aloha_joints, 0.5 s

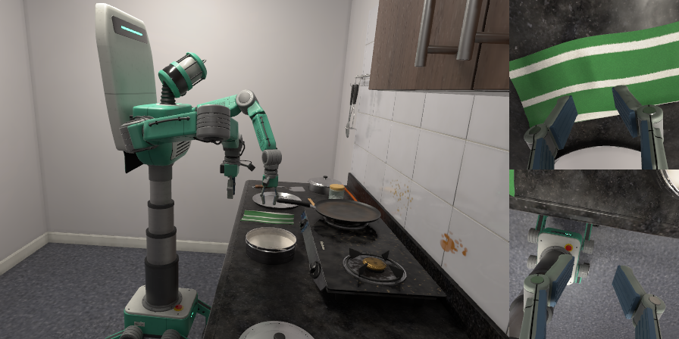R joints 106 33 68 129 -87 -72 93, 355 -144 180, 0 0 -100, -1 -100 0, 41. L joints 113 -3 36 87 -51 -42 -30, 511 54 90, 0 0 -100, -100 1 0, 38. Torso joints 424. Base. Camera 535 -1476 612, -6 97 -23, 100 8 5
[1.971, -0.047, 0.626, 1.519, -0.893, -0.740, -0.528, 0.33, 1.858, 0.572, 1.183, 2.243, -1.526, -1.250, 1.625, 0.35, 0.424, 0.000, 0.000, 0.000]

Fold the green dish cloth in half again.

[1.862, -0.071, 0.556, 1.465, -0.927, -0.657, -0.531, 0.33, 1.859, 0.573, 1.183, 2.245, -1.526, -1.250, 1.625, 0.35, 0.424, 0.000, 0.000, 0.000]
